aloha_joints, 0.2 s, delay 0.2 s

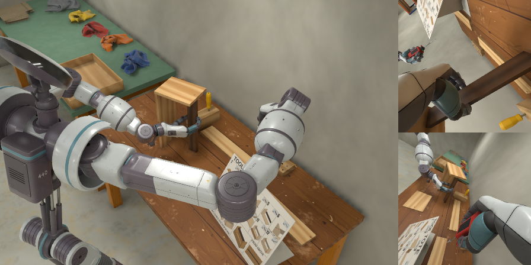R joints 117 87 -97 90 118 -72 -50, 583 -599 433, 0 0 -100, 64 77 0, 35, tips 20 30 153, 29 85 154, 5 86 154. L joints 85 23 -113 101 -46 -52 32, 723 -151 219, 100 -5 0, 5 100 0, 43, tips 21 -31 153, 30 -95 154, 5 -95 154. Torso joints 541. Base. Camera -608 -969 1500, 65 38 -66, 49 -87 -1
[1.489, 0.398, -1.978, 1.763, -0.795, -0.912, 0.566, 0.36, 0.021, -0.031, 0.153, 0.030, -0.095, 0.154, 0.005, -0.095, 0.154, 2.043, 1.522, -1.695, 1.575, 2.061, -1.252, -0.870, 0.30, 0.020, 0.030, 0.153, 0.029, 0.085, 0.154, 0.005, 0.086, 0.154, 0.541, 0.000, 0.000, 0.000]

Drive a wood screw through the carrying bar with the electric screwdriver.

[1.489, 0.398, -1.979, 1.761, -0.794, -0.910, 0.566, 0.24, 0.027, -0.078, 0.134, 0.029, -0.062, 0.146, 0.007, -0.078, 0.150, 2.042, 1.458, -1.657, 1.610, 2.064, -1.279, -0.843, 0.17, 0.027, 0.077, 0.134, 0.029, 0.054, 0.142, 0.006, 0.069, 0.148, 0.540, 0.000, 0.000, 0.000]
